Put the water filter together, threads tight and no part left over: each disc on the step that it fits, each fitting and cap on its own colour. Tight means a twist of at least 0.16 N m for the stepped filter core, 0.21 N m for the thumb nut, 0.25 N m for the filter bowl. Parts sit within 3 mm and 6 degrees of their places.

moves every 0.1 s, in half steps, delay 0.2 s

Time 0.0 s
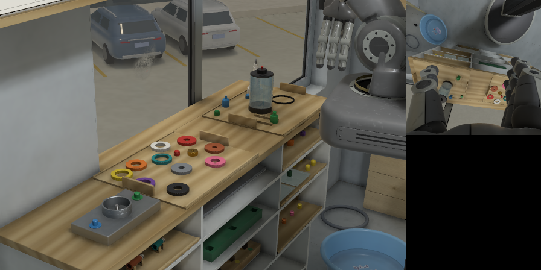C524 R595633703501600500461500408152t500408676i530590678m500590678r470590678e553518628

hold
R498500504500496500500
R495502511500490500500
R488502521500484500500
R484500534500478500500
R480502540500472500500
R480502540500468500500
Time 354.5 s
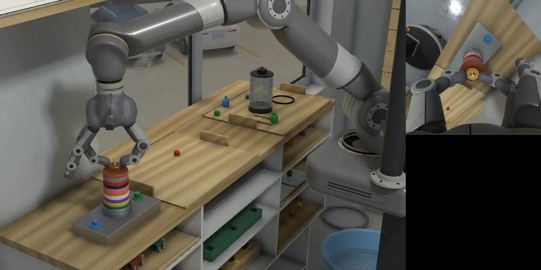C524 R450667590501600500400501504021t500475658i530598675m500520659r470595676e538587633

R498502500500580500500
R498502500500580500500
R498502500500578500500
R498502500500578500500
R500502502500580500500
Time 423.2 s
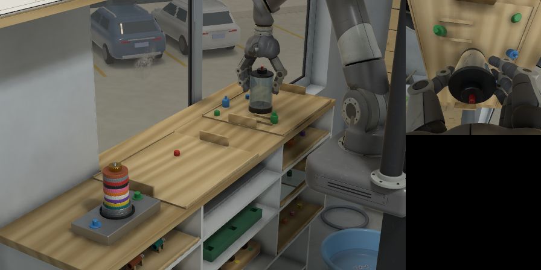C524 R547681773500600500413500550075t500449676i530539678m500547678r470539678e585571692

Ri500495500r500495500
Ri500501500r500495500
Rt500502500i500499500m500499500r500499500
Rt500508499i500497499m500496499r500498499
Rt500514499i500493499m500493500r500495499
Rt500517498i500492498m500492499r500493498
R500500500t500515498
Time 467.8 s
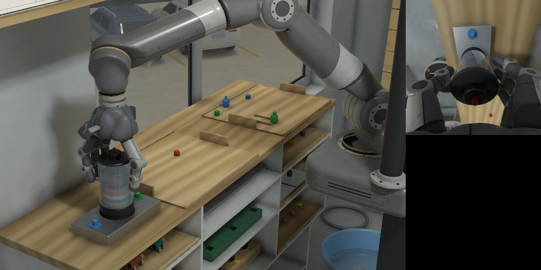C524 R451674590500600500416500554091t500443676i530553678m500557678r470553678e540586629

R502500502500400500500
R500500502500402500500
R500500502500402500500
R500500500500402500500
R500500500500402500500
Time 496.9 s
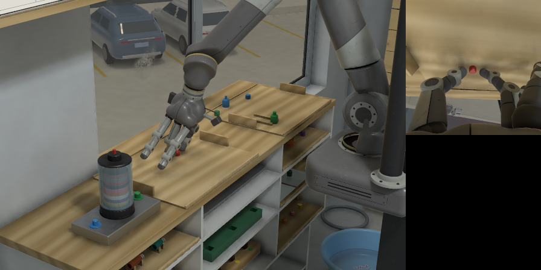C524 R483697679477596514448500414027t500474676i530625657m500524678r470623659e572565663

Rt500506500m500495500
Rt500506500m500495500
Rm500495500
Rt500501500m500499500
Rt500503498i500498502m500495498r500502498
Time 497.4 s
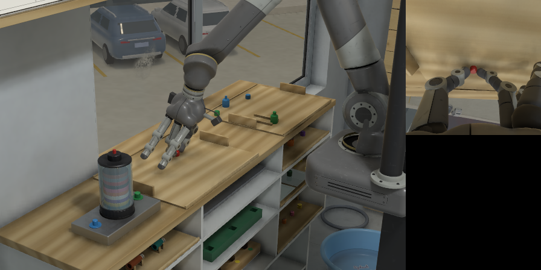C524 R483697679477596514448500414013t500481676i530625657m500518678r470622659e572565663

Rt500506497i500493506m500490496r500498501
Rt500509496m500487494r500494505
Ri500493506m500488495r500492506
Ri500492506m500488495r500494505
Ri500492506r500495503
Ri500492506r500498501
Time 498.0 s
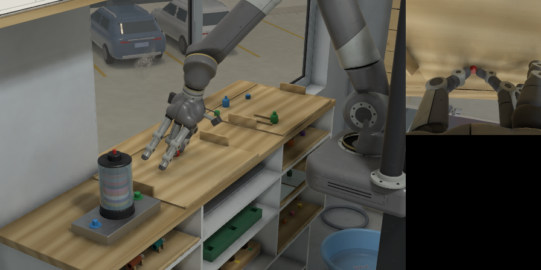C524 R483697679477596514448500414010t500483675i530618663m500516677r470612667e572565663

Ri500492505r500498501
Ri500493504r500494503
Ri500497502r500494504
Ri500495503r500494503
Rr500495503
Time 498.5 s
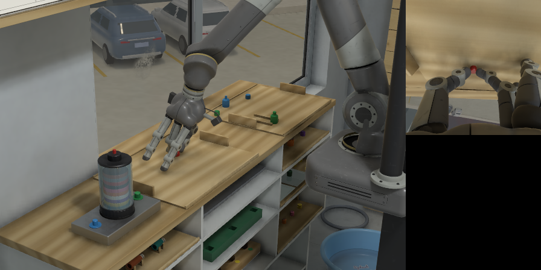C524 R483697679477596514448500414010t500483675i530606671m500516677r470607670e572565663

Ri500497501r500497501
Ri500499500r500497501
Ri500498501
R500498500i500496502r500496502
R500494500
R500490500t500505498i500499500m500494498r500499500
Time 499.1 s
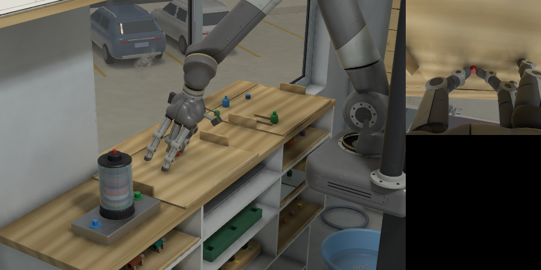C524 R483697679477596514448500414010t500483675i530601673m500516677r470599675e572565663

R500486500t500504499i500503498r500505497
R498484502i500507496r500509495
R498482502i500508496r500510495
R500482500
R500482498i500504497m500494498r500505497
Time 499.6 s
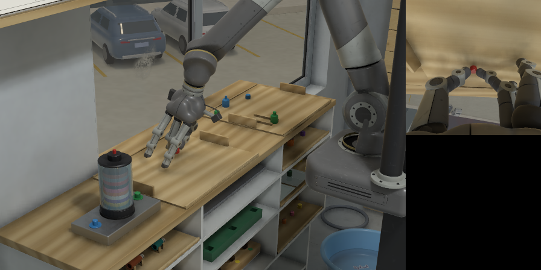C524 R483694679477596514448500414010t500482676i530601673m500516677r470600673e573564663

R500486498
R500490500
R500494500
hold
hold
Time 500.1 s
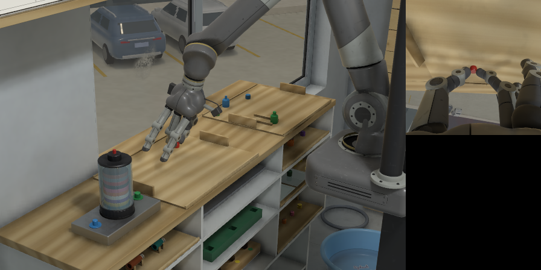C524 R483690679477596514448499415011t500482676i530608669m500516677r470608669e576563662

hold
hold
R502490498
R502480496
R503468494
R505458493
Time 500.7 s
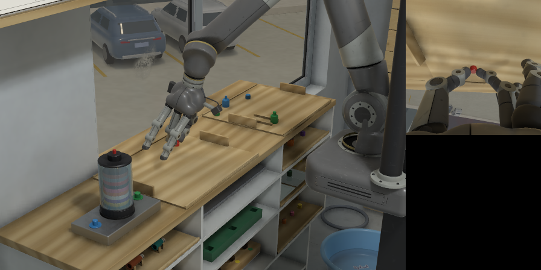C524 R483688678477596514448499414011t500482676i530608669m500516677r470609669e576563661

R507448487
R505442477
R502438462
R496438446
R492446430
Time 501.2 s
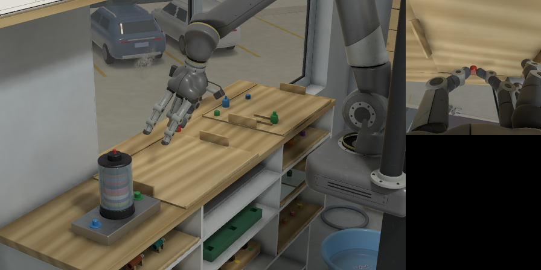C524 R484673673476596514448499414011t500482676i530608669m500516677r470609669e586559655

R491454420
R489456417
R487456417
R485460417
R483464417
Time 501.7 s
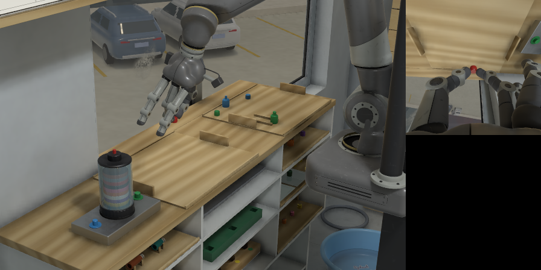C524 R482660653476596514448500415010t500482676i530608669m500516677r470609669e590558650

R477470418
R471474417500500500500
R467484419
R463492420i500501500
R461498424500500500500
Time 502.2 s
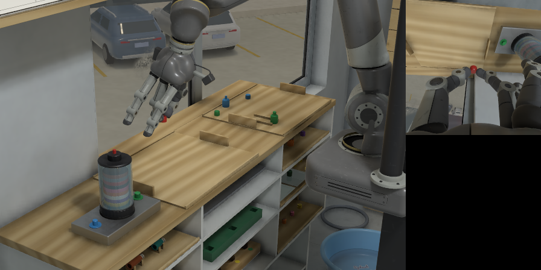C524 R476651630477596514448500415010t500482676i530608669m500516677r470609669e585559648

R459502424
R461502424
R463502426
R466502433
R467502443
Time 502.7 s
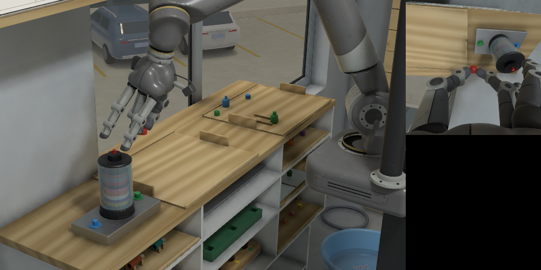C524 R466651608477596515448501415010t500482676i530609669m500516677r470609669e568565646

R469500453
R469500459
R474498467
R477498472
R481498478
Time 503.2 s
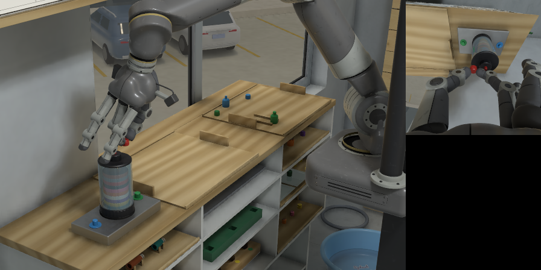C524 R456651593477596514448500415010t500482676i530609669m500516677r470609669e554573638

R486500481
R491500489
R493500495
R496498498
hold
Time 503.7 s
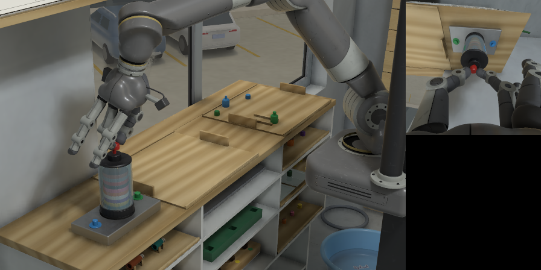C524 R453651589477596514448500415010t500482676i530609669m500516677r470609669e550576635

hold
R498500500
hold
R498500500
R498500500
hold
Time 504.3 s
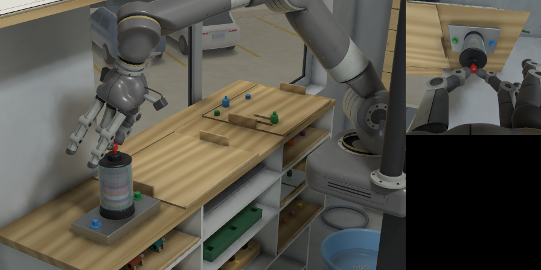C524 R452651589477596514448500415010t500482676i530609669m500516677r470609669e549576635

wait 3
R502500500
hold
hold
R502500502
hold
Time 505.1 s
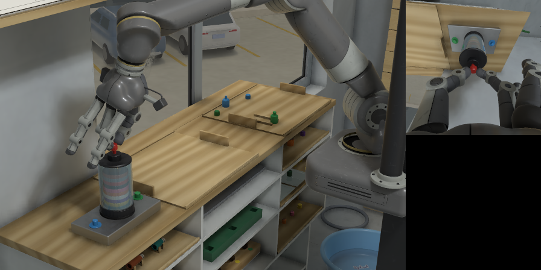C524 R452651588477596514448500415010t500482676i530609669m500516677r470609669e549577635

R500500502
hold
R500502502
R500504502
hold
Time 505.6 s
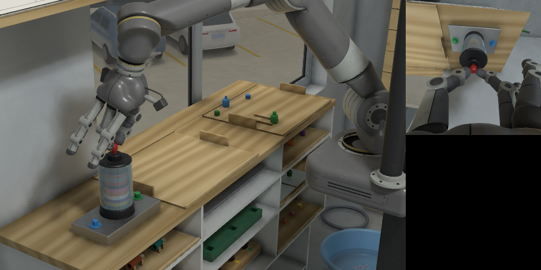C524 R452652589477596514448500415010t500482676i530609669m500516677r470609669e550576635

R498502500
R498502500
R500504500
hold
R500502500
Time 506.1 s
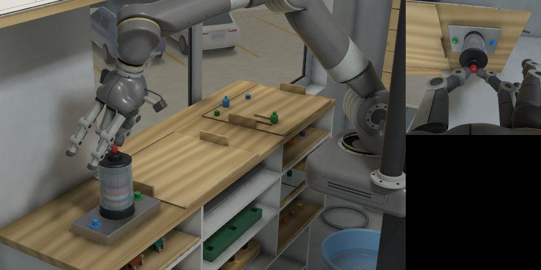C524 R452652589477596514448500415010t500482676i530609669m500516677r470609669e549577635

R500502500
R500504500
Rt500503499m500496499
R502504500t500503499
hold
R500500500
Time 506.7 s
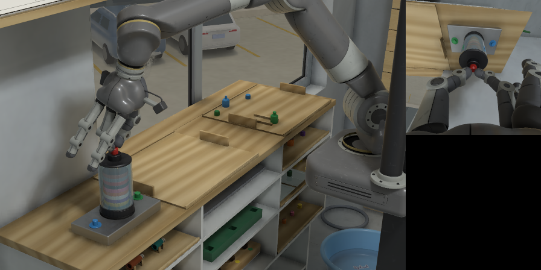C524 R452653589477596514448500415004t500485675i530609669m500512676r470609669e549577635

hold
hold
Rt500503499
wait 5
R502502500
hold
R500504500
hold
R500506500
hold
hold
hold
hold
R500508500
hold
hold
R500510500
hold
R500512502
hold
hold
R500514500
hold
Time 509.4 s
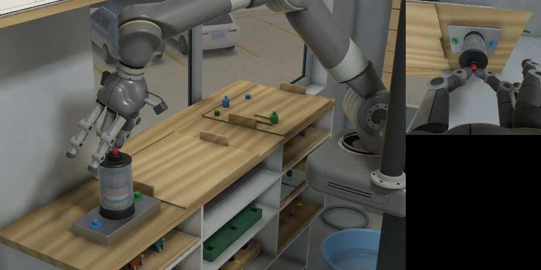C524 R452653589476596514448500415003t500486675i530609669m500512676r470609669e549577635

hold
hold
R500512500
R500508500
R502504500
R502502500
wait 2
R504496500t500501500
R508488499m500499500
R520484498t500499500m500501500
R534486498t500497500m500503500
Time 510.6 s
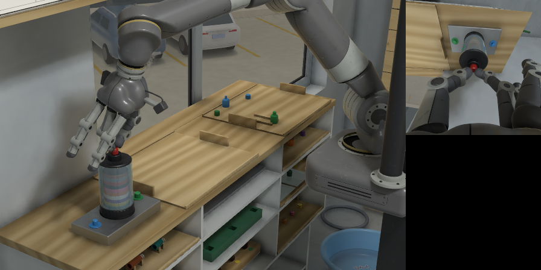C524 R452653589477596514448500415003t500486675i530609669m500513676r470609669e550576635

R550490498t500488501i500507495m500512501r500507495
R561494503t500483501i500511492m500516501r500511492
R561498521500506500500t500485501i500512491m500514501r500512491
R557502544500510498500i500509493m500509501r500509493
R555506564500512496500t500495500i500506495r500506495
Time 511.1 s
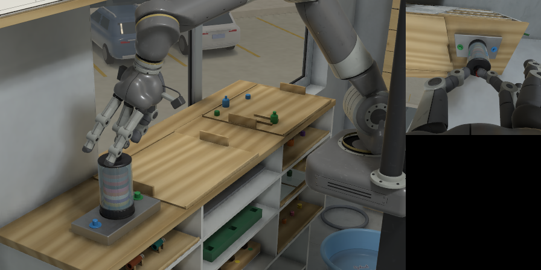C524 R463650589476596514448500415020t500478675i530614665m500521677r470614665e559570637

R555508578500516498500
R554508585498518498500r500502498
R554510585498518496500i500501499
R554510585500518496500
R556506582500518498500r500501500
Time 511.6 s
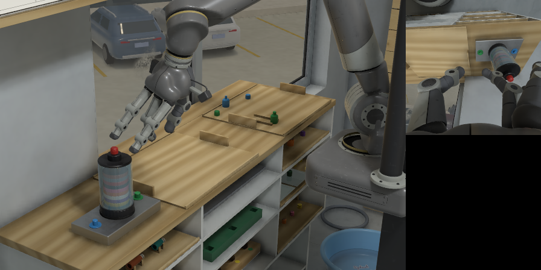C524 R480652609479597516436499423039t500468676i530624658m500530678r470624657e580560644

R556504582500518498500
R554506583500518498500
R550508583500518496500
R550510583500518496500
R552514583500518498500
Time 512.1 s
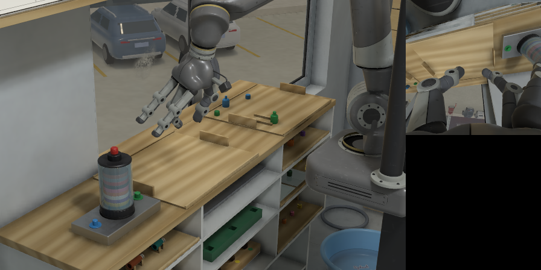C524 R493654631483597518425499434039t500468676i530624657m500530678r470625657e596557644

R552516583500520498500
R550516583500522498500
R546516583500522498500
R546518589500522498500
R549520593500524498500
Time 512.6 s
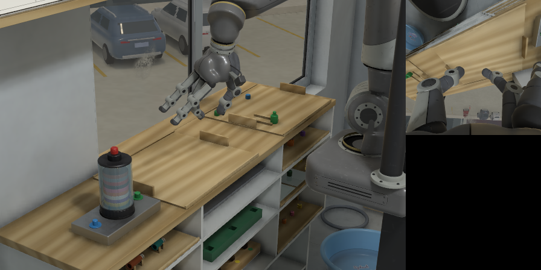C524 R507658654488597519414499449039t500468676i530624657m500530678r470625657e608556643

R550520591500524498500
R552520587502524500500
R550518583502524500500
R548518583500524498500
R546520585500524498500
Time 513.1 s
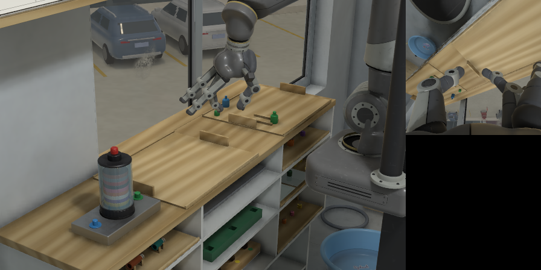C524 R522664682493598521404499472039t500468676i530624657m500530678r470625657e613556642

R548520587500524500500
R552522587502524500500
R552526585502524500500
R552526583500524500500
R552522583500526498500
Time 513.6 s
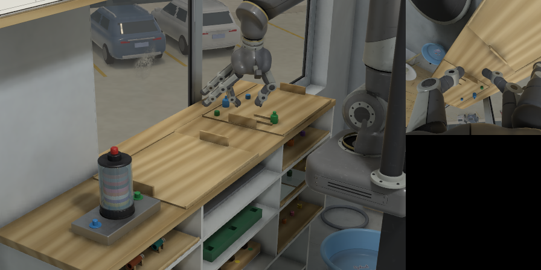C524 R535670706499598520400500495039t500468676i530624657m500530678r470625657e609556646

R550518583500524498500
R547520581500524500500
R542522574502520500500
R536522566502516500500
R528526551502512500500
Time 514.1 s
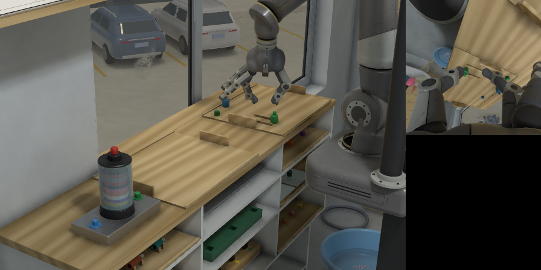C524 R548675727503598518401500517039t500468676i530624657m500530678r470625657e603557653

R522530538502506500500
R515528526
R510526521
R508520517
R505514511
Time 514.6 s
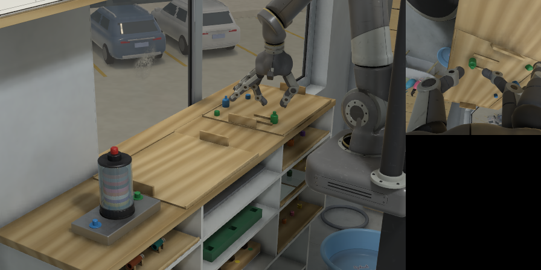C524 R555684741505598518403500526039t500468676i530624657m500530678r470625657e595558663

R503510506
R500506504
hold
hold
hold
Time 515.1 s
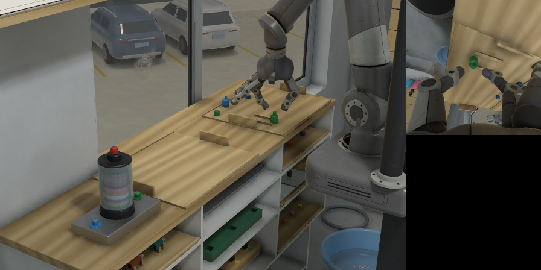C524 R556687744505598519403500526039t500468676i530624657m500530678r470625657e594559665

R500502500t500501500m500497500
R498506500t500504499i500497503m500493498r500498502
R498510500t500501500i500501500m500498500r500499500
R498510500t500505499i500497503m500494498r500498502
R500512502t500500501i500501499m500503501r500501499
R500512502r500504496
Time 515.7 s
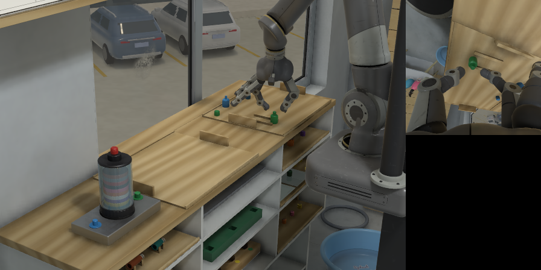C524 R556688744505598519403500526033t500469675i530624658m500526677r470624658e593559665

R500514502500502500500r500503497
R500514500i500502498r500503497
R500514500r500504496
R500514500
R500514500i500503497
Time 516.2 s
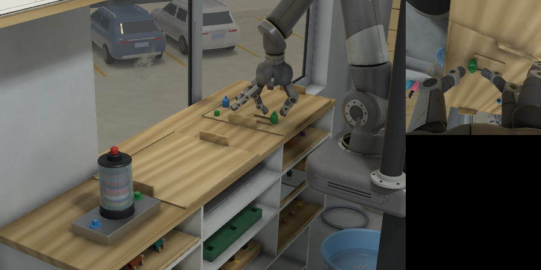C524 R556692744506598519404500527035t500469676i530623659m500528678r470622660e591560668

R500512500
R500510498i500502498
R500510498i500502498
Ri500503498
Ri500503497
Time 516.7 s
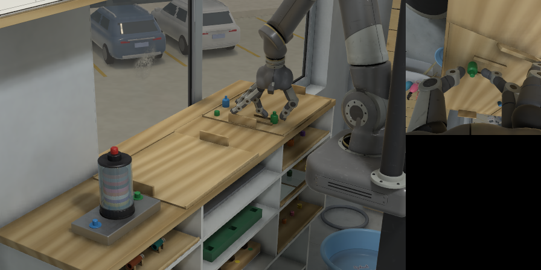C524 R556695744504598519404499527035t500469676i530624658m500528678r470622660e590560669

R498504500i500503497
Ri500499500
hold
Ri500497502
Ri500499500
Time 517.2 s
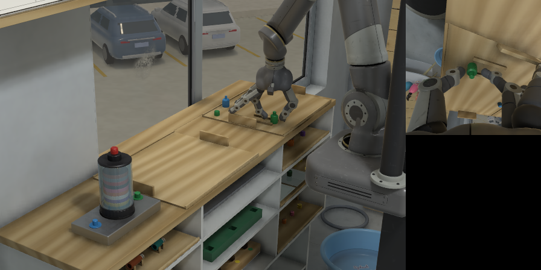C524 R556696744504598519404499527035t500469676i530628654m500528678r470622660e589561669

R502500498i500501500
R504498498i500501500
R504498498500508498500i500499501
R500498498500520498500i500495504
R500500500500524500500i500497503
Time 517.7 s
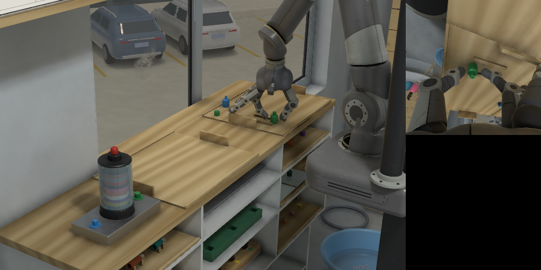C524 R556695744505598519404500528035t500469676i530628653m500528678r470622660e590561669

R500502502500524500500i500498502
hold
R498500500500504500500i500499500
hold
Ri500501499
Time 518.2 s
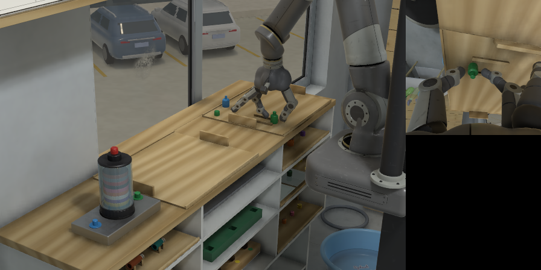C524 R556695744508598518410500544035t500469676i530624658m500528678r470622660e588561670

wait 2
Rt500506500m500495500r500503497
hold
Rt500506500m500495500
Rt500506500m500495500
Rt500506500m500495500
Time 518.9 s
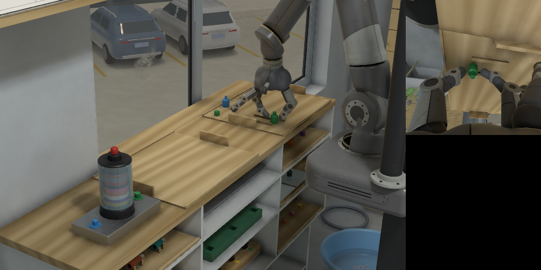C524 R556695744508598518410500544027t500474676i530625656m500524678r470621660e588561670

Rt500506500m500495500
Rt500503499i500499501m500496499
Rt500507497i500496504m500488496r500501499
Rt500512495i500493506m500480492r500497503
Rt500513494i500493506m500479491r500493505
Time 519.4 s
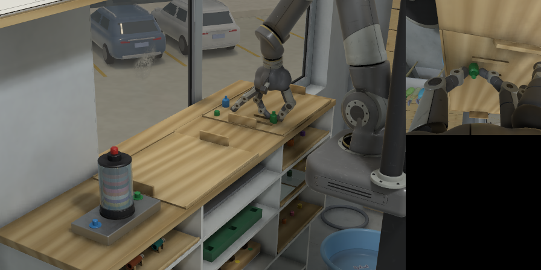C524 R556695744508598518410500544020t500478677i530624657m500522679r470621661e588561670

Rt500514495i500492506m500478491r500492506
Ri500492506r500492506
Ri500492506r500492505
Ri500492505
Ri500492505r500497502
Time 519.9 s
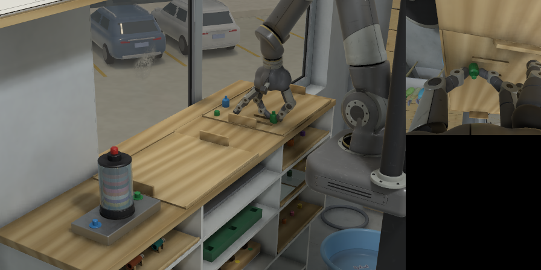C524 R556695744508598518410500544018t500479676i530615665m500521678r470612667e588561670

Ri500492505r500494503
Ri500492505
Ri500493504r500496502
Rr500496502
R500494500r500496502
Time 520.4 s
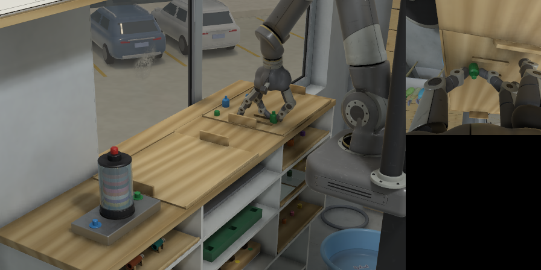C524 R556695744508598518410500544018t500479676i530603673m500521678r470602673e588561670

R500486500
R500472500i500498501r500497501
R500460498
R497450494500498498500r500498501
R493446491500496498500
